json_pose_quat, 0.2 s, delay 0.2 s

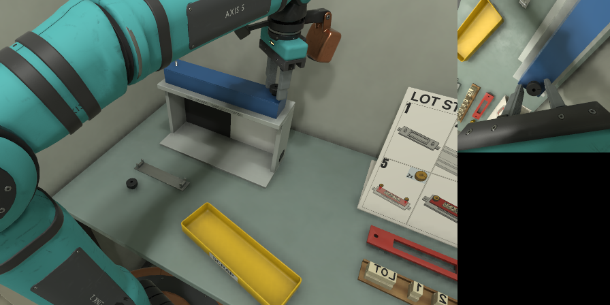R 487 -160 251, -2 0 -100, 75 67 -1, 42. Camera -112 -262 627, 68 24 -69, 34 -94 2
{"arm": {"position": [0.487, -0.160, 0.251], "rotation": [0.008, -0.409, -0.912, 0.004], "gripper": 0.042}}

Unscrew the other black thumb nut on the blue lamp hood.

{"arm": {"rotation": [0.009, -0.409, -0.912, 0.004], "gripper": 0.028}}
